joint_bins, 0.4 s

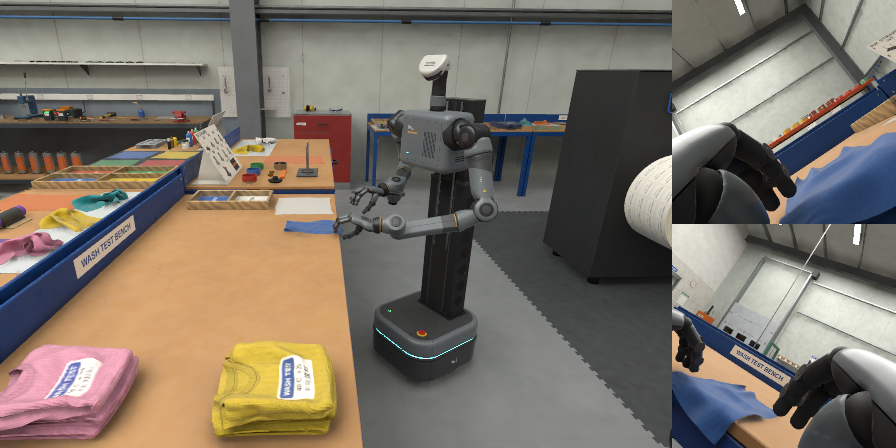R joints -42 31 -39 125 -100 -38 113, 359 -114 43, 71 5 -71, 71 -12 70, 47, tips 17 15 124, 26 78 125, 6 79 124, -15 79 121. L joints 2 27 -38 94 -22 8 47, 552 19 7, 52 -54 -66, -53 41 -74, 35, tips 17 -21 123, 26 -73 125, 6 -73 125, -15 -72 121. Torso joints 649. Base. Camera 1422 1278 606, -52 -78 -35, -83 55 1

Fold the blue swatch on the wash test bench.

128 128 128 128 128 128 128 126 128 128 128 128 128 128 128 128 128 128 128 128 126 131 128 132 128 127 129 56 128 124 128 128 132 128 128 133 128 128 132 128 128 128 128 128
